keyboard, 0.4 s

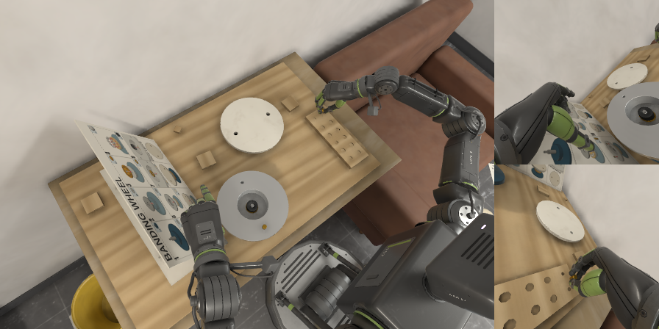R 332 835 589, -11 99 3, -96 -11 24, 2, tips 15 39 124, 24 56 125, 6 56 125, -10 42 56, -22 41 51. L -37 666 173, -10 90 42, 23 43 -87, 71, tips 15 12 123, 15 -104 124, 6 -43 74, -10 -40 67, -21 -39 60. Base. Camera 904, 7 91 41, 100 -8 0

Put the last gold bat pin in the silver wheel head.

R> a88 r24 s62 q2 x2 L> x1
